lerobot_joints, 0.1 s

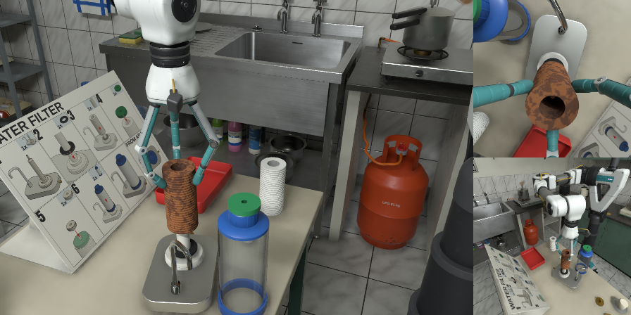R joints 87 11 -92 79 -93 87 -108, 509 97 216, 0 0 -100, 100 -6 0, 50, tips 0 -31 198, 27 16 199, -28 16 199. Torso joints 520. Camera 229 685 618, 25 -83 -49, -96 -29 0
{"j1.pos": 87.0, "j2.pos": 10.8, "j3.pos": -91.8, "j4.pos": 78.8, "j5.pos": -92.9, "j6.pos": 87.2, "j7.pos": -108.2, "grip.pos": 29, "thumb_x.pos": 0.0, "thumb_y.pos": -31.3, "thumb_z.pos": 198.3, "index_x.pos": 26.6, "index_y.pos": 16.4, "index_z.pos": 199.1, "middle_x.pos": -27.5, "middle_y.pos": 16.4, "middle_z.pos": 199.0, "t1.pos": 519.9}

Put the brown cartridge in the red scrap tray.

{"j1.pos": 88.4, "j2.pos": 11.0, "j3.pos": -90.8, "j4.pos": 79.1, "j5.pos": -91.6, "j6.pos": 88.6, "j7.pos": -108.2, "grip.pos": 20, "thumb_x.pos": 0.0, "thumb_y.pos": -11.1, "thumb_z.pos": 193.3, "index_x.pos": 0.5, "index_y.pos": -0.5, "index_z.pos": 190.1, "middle_x.pos": -2.0, "middle_y.pos": 1.2, "middle_z.pos": 191.2, "t1.pos": 519.9}
